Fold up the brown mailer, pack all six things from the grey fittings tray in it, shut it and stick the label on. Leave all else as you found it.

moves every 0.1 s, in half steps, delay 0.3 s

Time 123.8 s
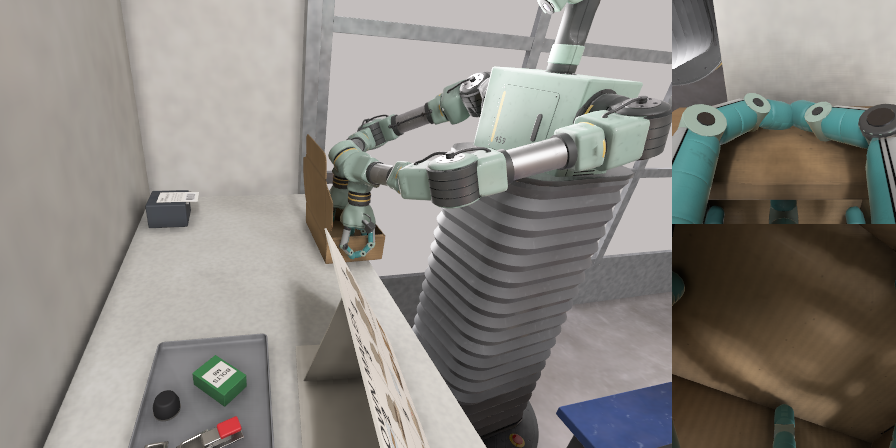C527 R512640511500600501528501404142t500423647i572542646m429541646e538577575 L524637471503599490431495428005t500511641i505502638m488493641e563562422

R498472508498466500500t500511502i481489505m517490504 Lt500520506i523483509m485492505
R500486506500454500500t500491497i506503497m493504497 Lt500515504i519484506m484491505
R502494506500448500500t500487497 Lt500505501i507493502m493496502
R502496508500448500500 Lm498499500
R500498510500448500500 L504490500502500502500t500499500i499501500m501501500
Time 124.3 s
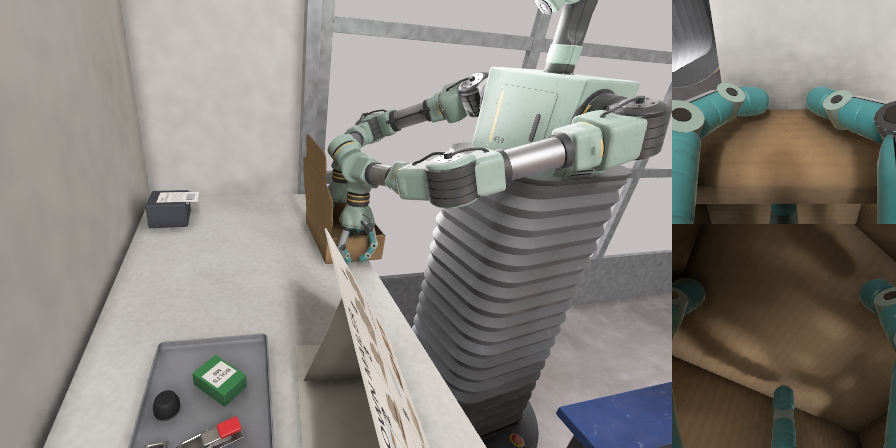C527 R512636512501600500538500408109t500435650i554531652m447530651e536572577 L524638471504599489431495428038t500529646i523489646m477487646e563562422

R500498510500448500500i503502499 L502460502510500504500i499501500
R500498508500446500500i502502499 L502424504518500506500
R500498508500446500500 L502396502526498509500
R502498506500446500500 L504388504530498509500
R502498508500448500500i501500500 L502414512536498511500
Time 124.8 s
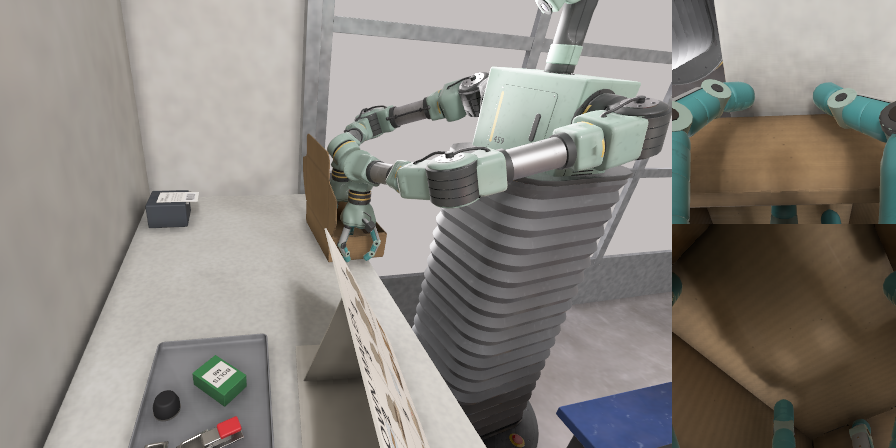C527 R511636514501600500569500428140t500421647i567539647m433538647e535569579 L524635471502600492431496428046t500531647i527485647m473485647e563561421

R500498508500448502500 L498448520538500511500
R500498510500448502500 L498484518530500509500
R500498510500450500500i499499500 L498504510
R500498506500464500500 L500514504
L502518500
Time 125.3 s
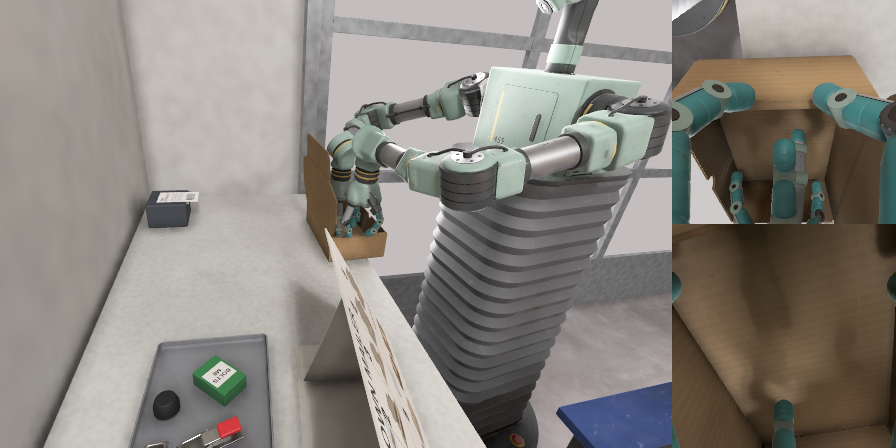C527 R511636516500600501591500458141t500421647i569540647m433539647e535566580 L523618474496599514431508428046t500531647i527485647m473485647e564557408

L504520498
L504520498
L504514498
hold
hold
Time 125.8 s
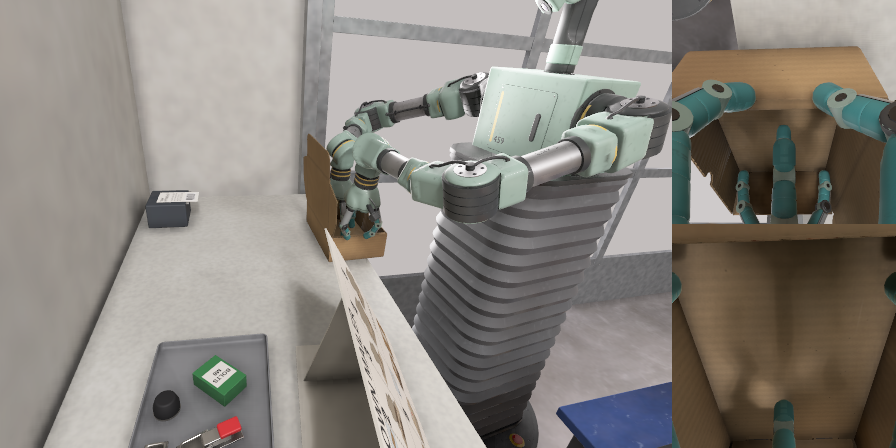C527 R511636517500600501597500477140t500421647i567539647m433539647e535564581 L523621475494598519431510428046t500531647i527485647m473485647e566561406

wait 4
L504496498
hold
hold
hold
L504476498
L506458500
L510456512502498500500
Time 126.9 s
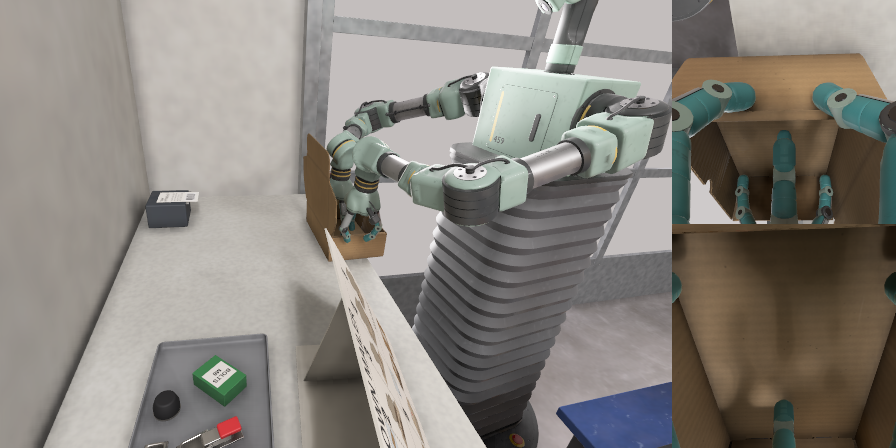C527 R511636517500600501597500477140t500421647i567539647m433539647e535564581 L523623475494598519431510428046t500531647i527485647m473485647e567562406

L515472524502494500500
L513494524
L510508516
L506516506
L504518500
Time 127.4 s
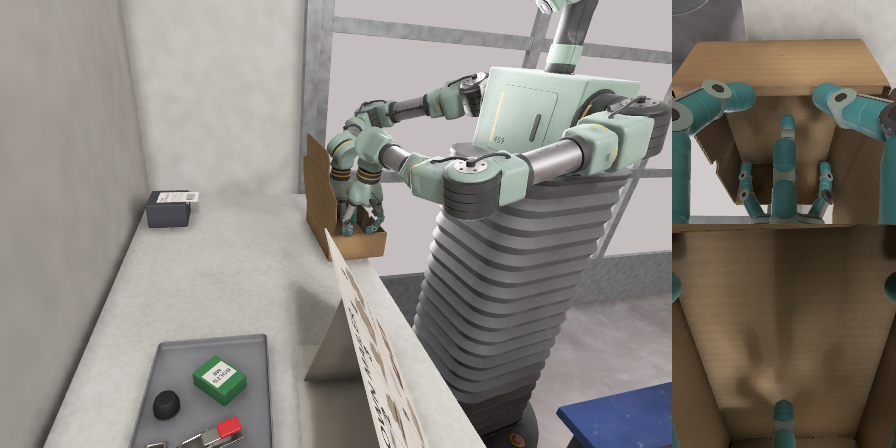C527 R511636517500600501597500477140t500421647i567539647m433539647e535564581 L524617477494598520432510427046t500531647i527485647m473485647e566559406

L502520498
L502518498
L502518498
L504518500
R500498500
